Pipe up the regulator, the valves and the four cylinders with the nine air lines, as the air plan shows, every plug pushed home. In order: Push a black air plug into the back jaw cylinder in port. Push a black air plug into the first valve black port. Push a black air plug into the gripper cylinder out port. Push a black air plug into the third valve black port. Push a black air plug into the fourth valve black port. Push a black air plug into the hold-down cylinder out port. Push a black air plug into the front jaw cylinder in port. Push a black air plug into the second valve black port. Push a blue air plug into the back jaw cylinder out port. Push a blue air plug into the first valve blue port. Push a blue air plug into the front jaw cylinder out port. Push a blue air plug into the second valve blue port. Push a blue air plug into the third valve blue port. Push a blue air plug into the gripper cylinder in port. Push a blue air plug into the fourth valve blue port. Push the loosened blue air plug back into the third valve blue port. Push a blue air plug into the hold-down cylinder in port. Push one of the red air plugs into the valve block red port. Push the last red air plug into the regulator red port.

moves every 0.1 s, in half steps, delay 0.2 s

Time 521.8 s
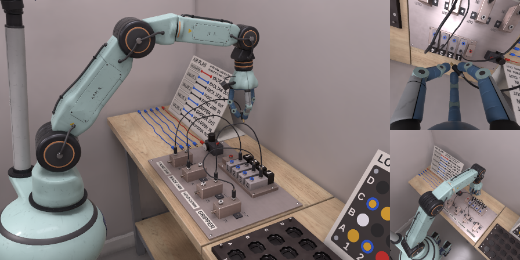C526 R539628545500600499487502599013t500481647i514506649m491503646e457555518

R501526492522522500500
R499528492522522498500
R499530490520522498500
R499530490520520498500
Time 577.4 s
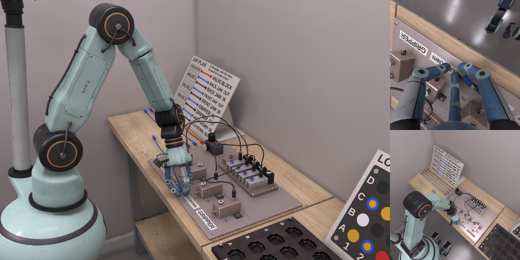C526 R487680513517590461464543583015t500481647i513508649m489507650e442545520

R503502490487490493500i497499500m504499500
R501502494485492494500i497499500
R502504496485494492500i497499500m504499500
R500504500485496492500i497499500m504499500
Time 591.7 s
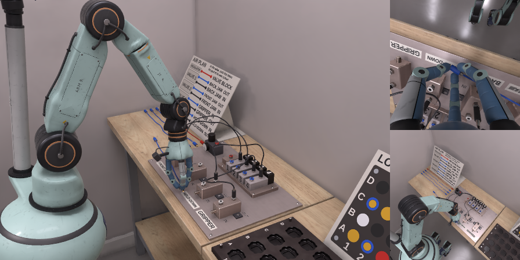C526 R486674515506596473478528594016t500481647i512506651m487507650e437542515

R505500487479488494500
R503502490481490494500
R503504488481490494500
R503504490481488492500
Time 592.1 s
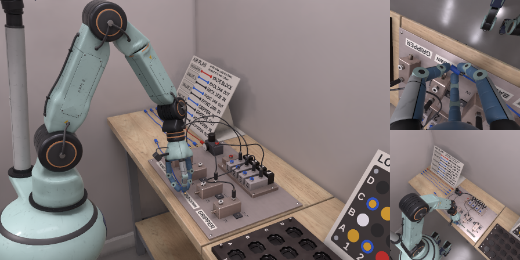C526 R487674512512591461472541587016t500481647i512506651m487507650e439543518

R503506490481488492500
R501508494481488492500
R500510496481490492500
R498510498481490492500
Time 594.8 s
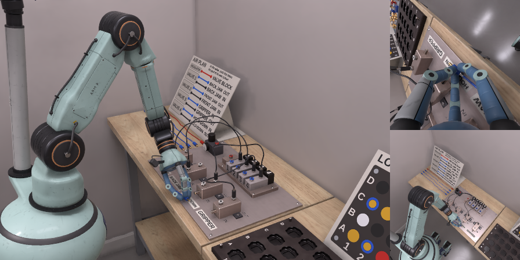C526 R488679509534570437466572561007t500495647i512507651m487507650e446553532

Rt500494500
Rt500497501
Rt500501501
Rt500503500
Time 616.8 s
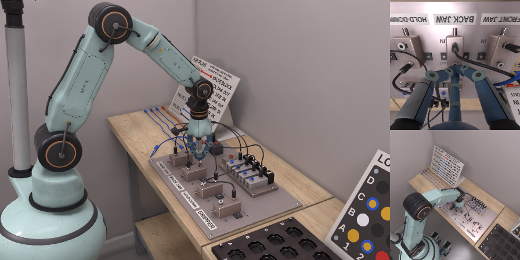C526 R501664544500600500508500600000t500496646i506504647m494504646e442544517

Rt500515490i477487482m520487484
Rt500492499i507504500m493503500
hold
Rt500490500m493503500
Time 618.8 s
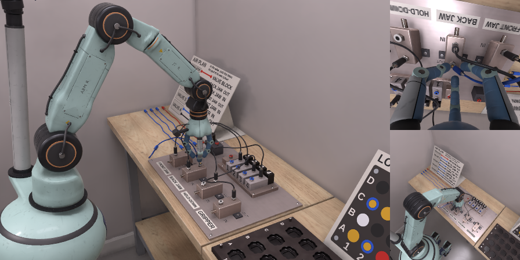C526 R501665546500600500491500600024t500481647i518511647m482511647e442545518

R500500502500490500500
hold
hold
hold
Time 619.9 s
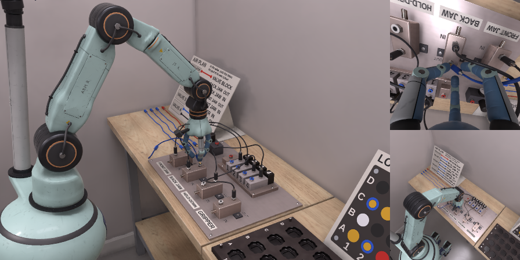C526 R500665547500600500482500598024t500481647i518511647m482511647e442545519

R498502504
hold
hold
hold
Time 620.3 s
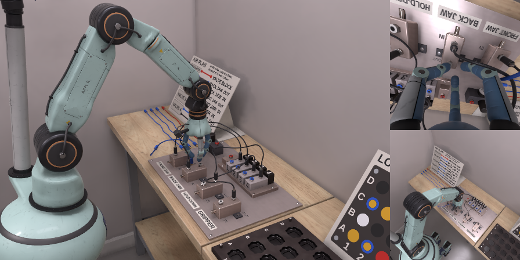C526 R500666547500600500482500598024t500481647i518511647m482511647e442545519

hold
hold
hold
hold
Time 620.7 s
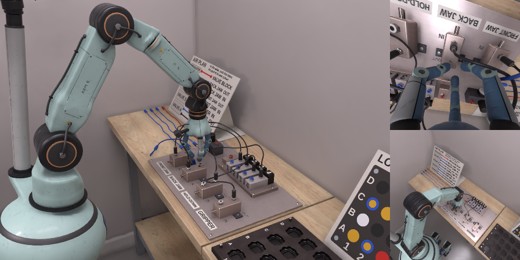C526 R500666547500600500482500598024t500481647i518511647m482511647e442545519

Rt500507500i492496500m508495500
hold
Ri493496500
hold
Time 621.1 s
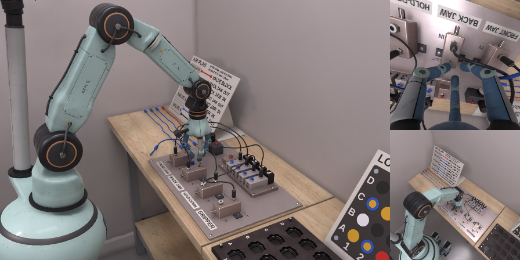C526 R500666547500600500482500598014t500486647i514508647m487508647e442545519

hold
hold
hold
hold
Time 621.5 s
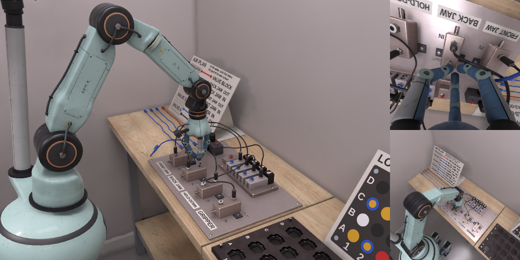C526 R500666547500600500482500598008t500488647i511506647m490506647e442545519

hold
Rt500489500i510505500m490506500
Rt500487500i511506500m488507500
hold
hold
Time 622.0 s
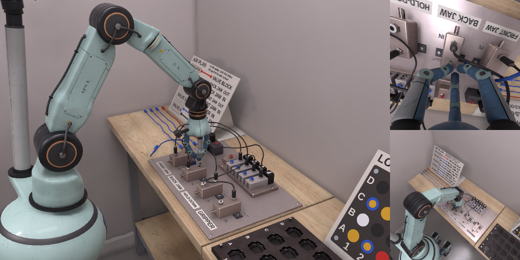C526 R500666547500600500482500598016t500483647i514508647m487508647e442545519

hold
hold
hold
hold
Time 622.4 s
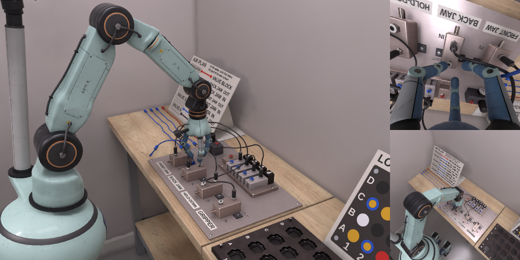C526 R500666547500600500482500598034t500475647i521512647m478513647e442545519

R498500500502500500500
R498502502506502501500
R497502506510504501500
R493502509512506501500
R491500509514506502500
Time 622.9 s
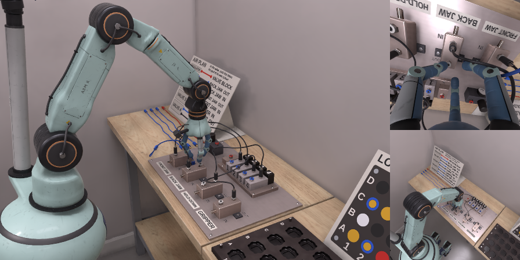C526 R500666548499600503483497598034t500475647i521512647m478513647e442545518

R493500511514506502500
R493500511514506502500
R493500511514508502500
R493500511516508502500
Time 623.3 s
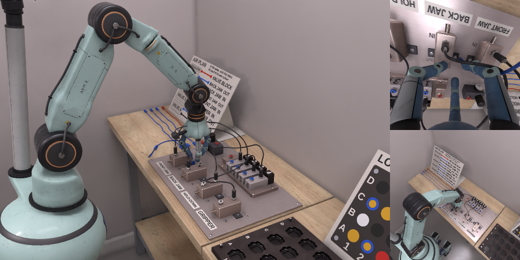C526 R498666551498599514488485598034t500475647i521512647m478513647e441544517

R493502513516506502500
R495502511512506501500
R497502506510504501500
R496500502
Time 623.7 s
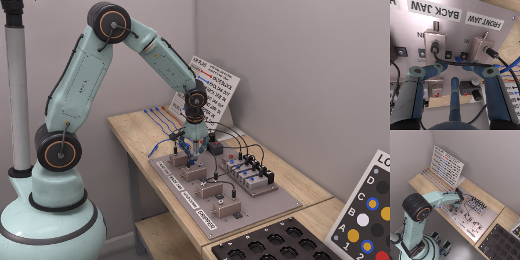C526 R497666554498597525494475597034t500475647i521512647m478513647e441544516

hold
R500500502
hold
Ri501501499
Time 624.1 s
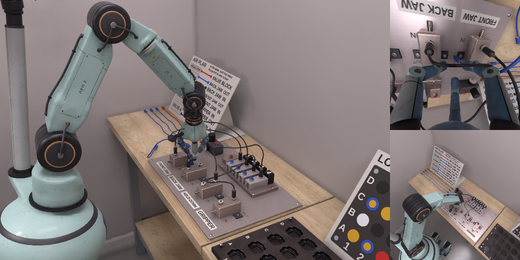C526 R496666554498596528494472596034t500475647i521512647m478513647e441544515

hold
hold
hold
hold
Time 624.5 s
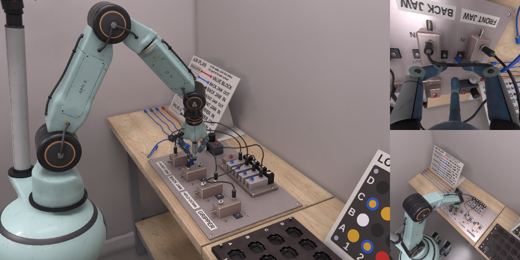C526 R496666554498596527494472596034t500475647i522512646m478513647e441544515

R498502500502496500500t500503499i499500500m504498499
R498502502502490502500t500506498i494497498m508495497
R498504504502484502500t500502499i499500500m503498499
R499504506504480502500t500505498i495497498m506497497
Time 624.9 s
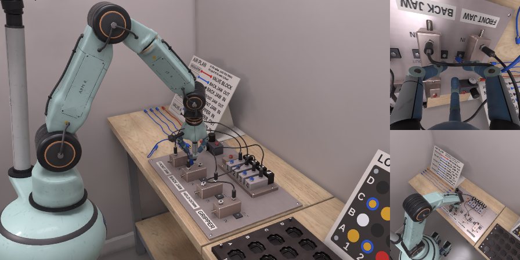C526 R496667554497596528492472596032t500476646i522512646m479512647e442544516

R497504506504478502500t500498501i501500501m497502501
R498504504504478502500
R498506504504476502500i502501502
R499506506504478504500m498501501
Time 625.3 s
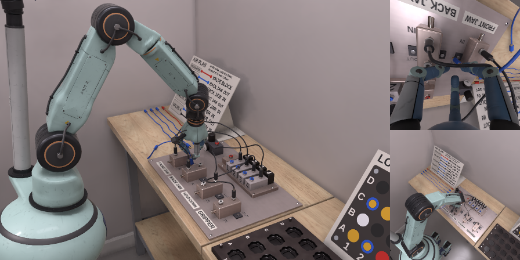C526 R496667555491595530478469593024t500479645i518510645m483510645e444546516

R499504506504478504500
R499504506506478501500
R496504504506476501500
R497504506504476502500
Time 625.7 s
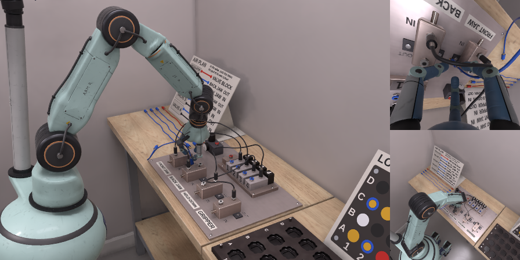C526 R495668557484594531463466586029t500477646i520511647m480511646e447548517

R499506506504478502500
R499506506504478504500
R499506506504478504500
R499506506504478502500
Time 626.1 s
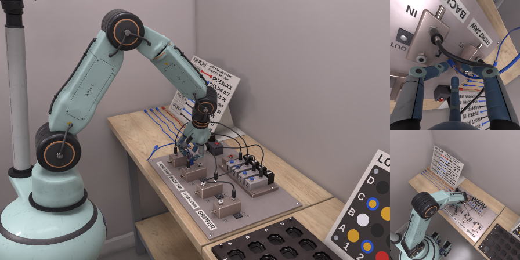C526 R494669558477592531448461576029t500477646i520511647m480511646e451550518

R499506506504478502500
R497504506504478502500
R496504504504482502500
R498502504502488502500
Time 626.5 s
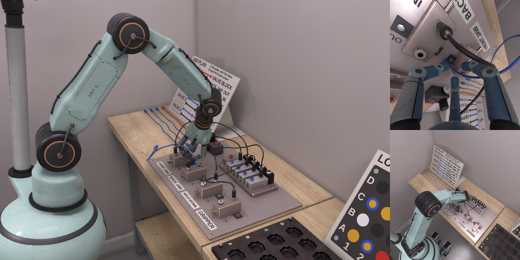C526 R494671559471591530438459567029t500477646i520511647m480511646e454553520

hold
R500500500500498500500
R498500500
hold
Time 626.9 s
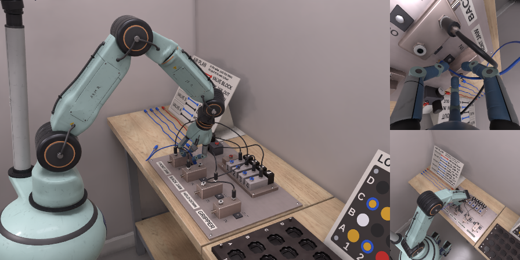C526 R494671560468590529434457562029t500477646i520511647m480511646e455554520

hold
hold
Rt500507500i493496501m507496501
hold
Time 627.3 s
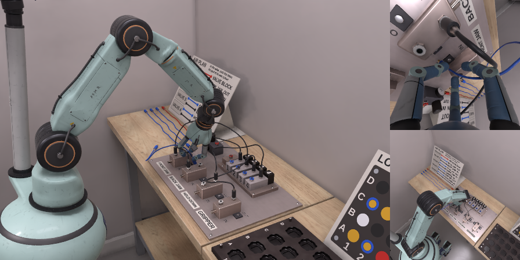C526 R493671560468590529434457562029t500477646i520511647m480511646e454554520

Ri493496501m507496501
Ri492496499m507496499
hold
Rm504498499
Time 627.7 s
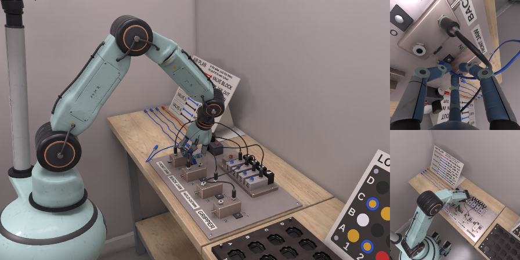C526 R493671560468590528434457562015t500484646i513508648m487507648e454554520

hold
hold
hold
Rt500504500
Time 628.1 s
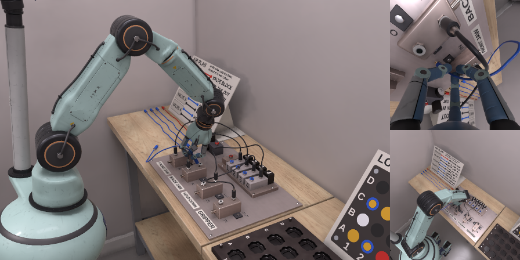C526 R493671560468590528434457562008t500484646i508505647m491505647e454554520

hold
hold
hold
hold
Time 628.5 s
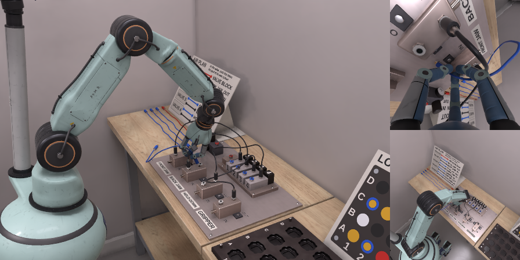C526 R493671560468590528434457562005t500488646i508505647m491505647e454554520

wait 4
Rt500489500
hold
Rt500488500
Rt500493500
hold
hold
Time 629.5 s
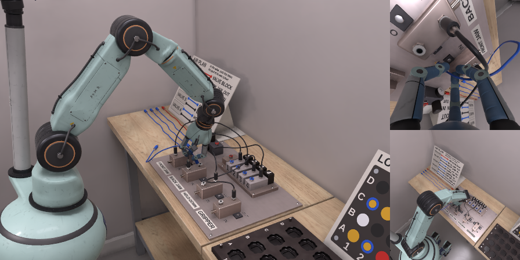C526 R493671560468590528434457562013t500475646i508505647m491505647e454554520

hold
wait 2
R502500500502496496500
R502500500501492492500
R502500500501490490500
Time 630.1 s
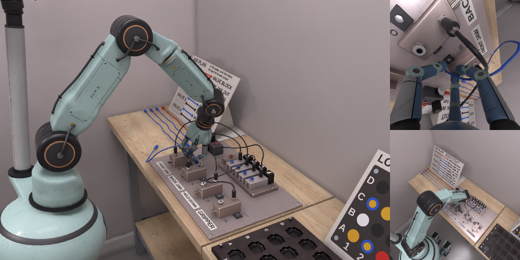C526 R494671560469591528433458561014t500474646i508505647m491505647e454553520

R502500498503488488500
R504500498502486486500
R504500498502486484500
R504502500502484484500
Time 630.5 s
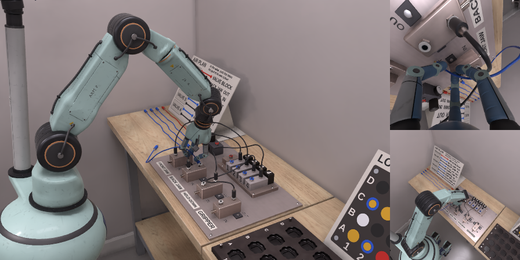C526 R494671560476593527423465552014t500474646i508505647m491505647e452552520

R504502500502486486500
R504500498502486486500
R502500498502486486500
R504502500502486484500
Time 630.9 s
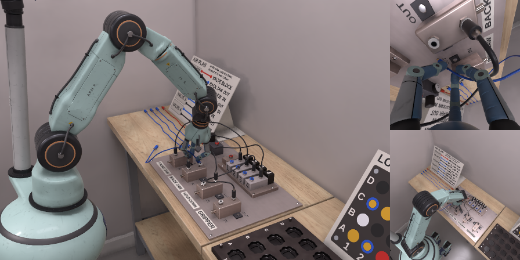C526 R495671559483595527414473543014t500474646i508505647m491505647e450550520

R504502500502486486500
R502502500503488488500
R502502500501492492500
hold
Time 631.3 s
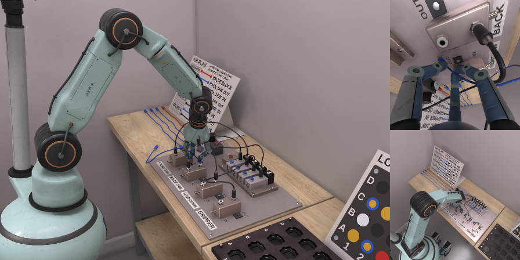C526 R496672559489596527408480535014t500474646i508505647m491505647e447548519

hold
hold
hold
hold
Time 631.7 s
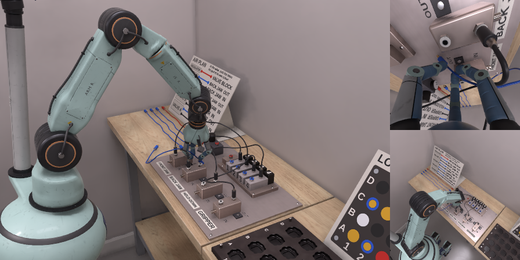C526 R496672559491596527408481533014t500474646i508505647m491505647e447548519

hold
R502500500
R506502499
R508504499
R508504499
R506504499
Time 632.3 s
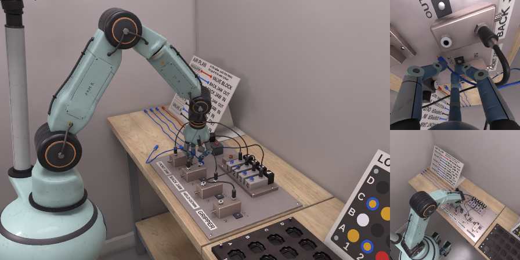C526 R497672559491596527408481533014t500474646i508505647m491505647e448549519

R506504499
R508504499
hold
R504502500
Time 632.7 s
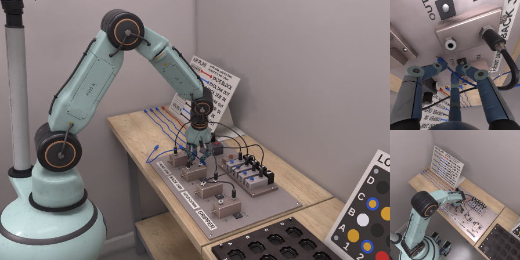C526 R499673559490596527408481533014t500474646i508505647m491505647e449550520

hold
hold
hold
hold
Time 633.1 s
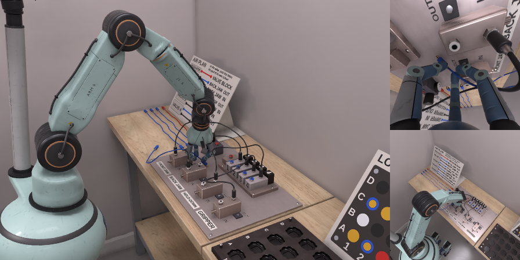C526 R499673559491596527408481533014t500474646i508505647m491505647e450550520

hold
Rt500509502
hold
Rt500510501
Rt500513498
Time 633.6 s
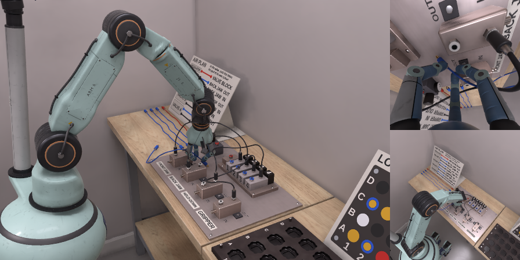C526 R499673559491596527408481533012t500477648i508505647m491505647e450550520

Rt500510498
Rt500506499
Rt500502499
hold
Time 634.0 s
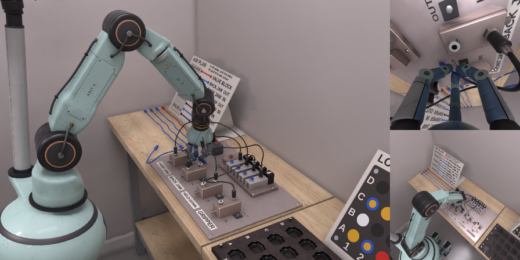C526 R499673559491596527408481533004t500489647i508505647m492506647e450550520

hold
R500494500
R498486502
R498480502
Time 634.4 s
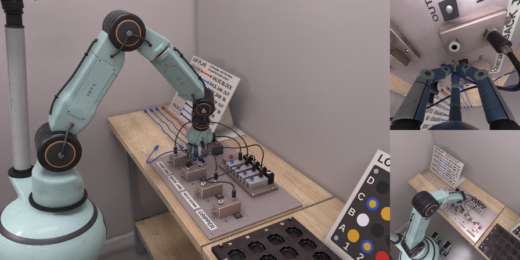C526 R499673559491596527408481533004t500489647i508505647m492506647e450550520

R500476500
R500474500500500502500
R500476500499500506500
R504476498497500510500
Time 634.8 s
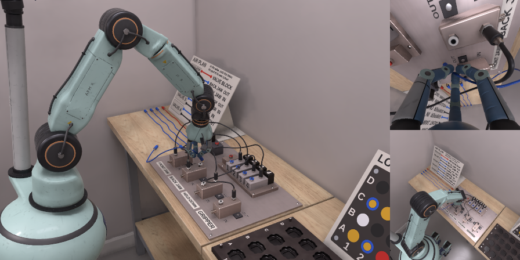C526 R499669559491596527408481533004t500489647i508505647m491506647e447548518

R508476495497500512500
R507478493498500514500
R505480491498500514500
R507480491499498512500
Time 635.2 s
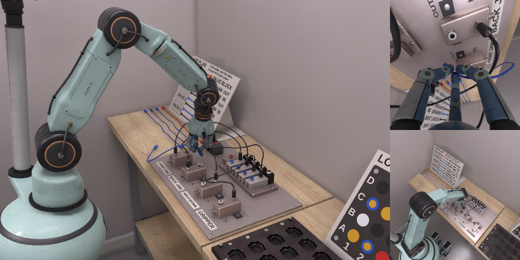C526 R500663558483595525409475534004t500489647i508505647m491506647e448548518

R509480489499498512500
R511480487497500512500
R511482487497500512500
R507486489497500510500
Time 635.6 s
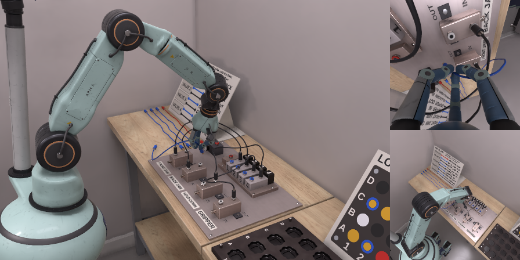C526 R501659556474594524412467534004t500489647i508505647m491506647e451550517

R505490491499500506500
R504494496500500504500
hold
hold
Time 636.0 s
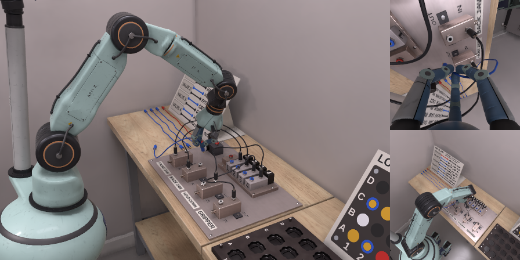C526 R503656554469592523414462534004t500489647i508505647m491506647e453551517

hold
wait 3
R500498498498504502500
R500496496496508504500
R499496492495512509500
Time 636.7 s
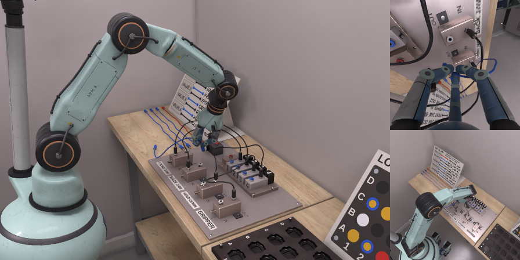C526 R502656554468592523415461535004t500489647i508505647m491506647e453551517

R501494490495516511500
R501494490493516511500
R499496490493516513500
R499496490493516513500
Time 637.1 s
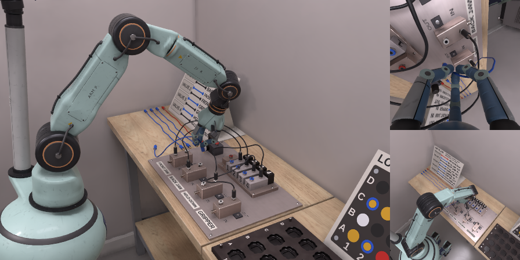C526 R502655552464590523422457546004t500489647i508505647m491506647e454552516

R501496490493516511500
R501498492495516511500
R501498492495516513500
R501500492493516513500
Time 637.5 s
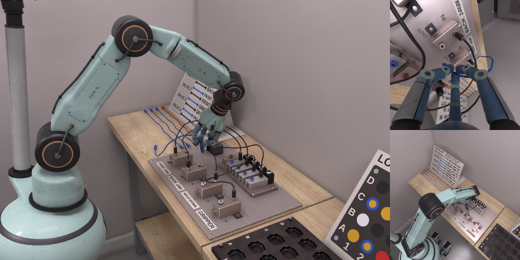C526 R502654550458588524434453558004t500489647i508505647m491506647e456553516

R501502490493516511500
R501502490493516511500
R501500492493516511500
R501500492495516511500
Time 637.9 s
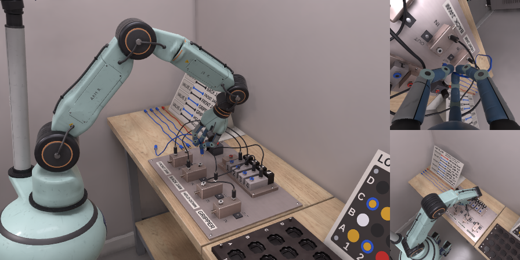C526 R502654548454585525444451567004t500489647i508505647m491506647e459555515

R501502492495516511500
R501502490493518513500
R499502490493516513500
R499504490495516511500
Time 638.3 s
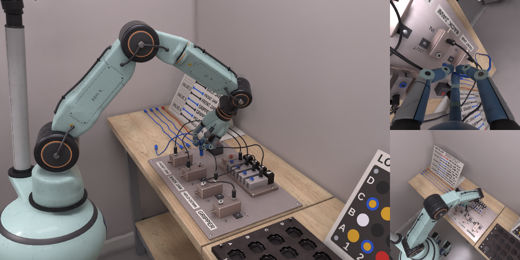C526 R503654546450583527457450575004t500489647i508505647m491506647e461557514

R499504492495516511500
R499504492495514509500
R501502494497508506500
R500500498498504504500
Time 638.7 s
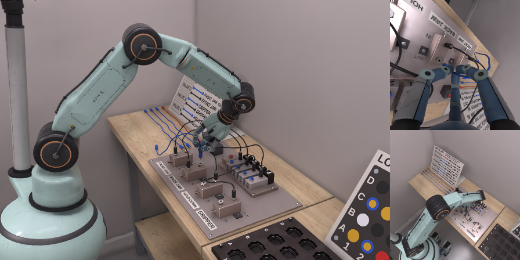C526 R502655544447580530471450582004t500489647i508505647m491506647e463558513

R500500500
hold
hold
hold
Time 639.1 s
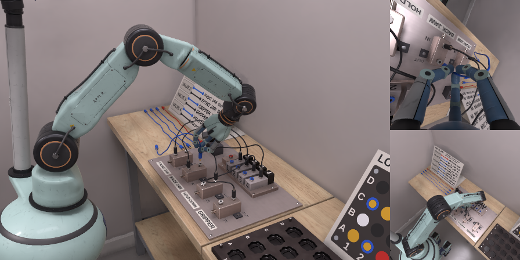C526 R502655544446579530473450582004t500489647i508505647m491506647e463559513

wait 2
R500502500498502498500
R500502500496504498500
R498502500494506497500
R498504500494506497500
R496504502494506497500
